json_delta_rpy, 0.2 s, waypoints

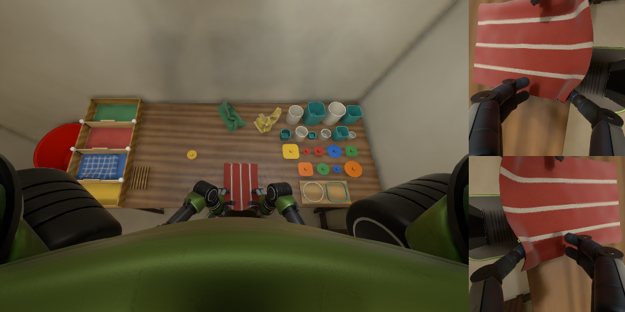R 222 -102 32, 31 31 -90, 95 -5 31, 53, tips 0 -35 146, 12 34 147, -12 34 147. L 223 40 33, 31 -31 -90, -95 -5 -31, 53, tips 0 36 146, 12 -34 147, -12 -34 147. Base. Head 0 69. Camera 86 0 986, 36 0 -93, 0 -100 0

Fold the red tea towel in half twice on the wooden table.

{"right": {"position": {"x": -3.8, "y": 0.0, "z": -2.2}, "grip": 0.35, "thumb": {"thumb_x": 0.0, "thumb_y": 5.0, "thumb_z": 0.0}, "index": {"index_x": 0.0, "index_y": -5.0, "index_z": 0.0}, "middle": {"middle_x": 0.0, "middle_y": -5.0, "middle_z": 0.0}}, "left": {"position": {"x": -3.9, "y": 0.0, "z": -1.3}, "grip": 0.35, "thumb": {"thumb_x": 0.0, "thumb_y": -5.0, "thumb_z": 0.0}, "index": {"index_x": 0.0, "index_y": 5.0, "index_z": 0.0}, "middle": {"middle_x": 0.0, "middle_y": 5.0, "middle_z": 0.0}}, "base": {"forward": 0.1, "left": 0.1, "turn_left": 0.0}, "head": {"pan": 0.0, "tilt": -0.1}}
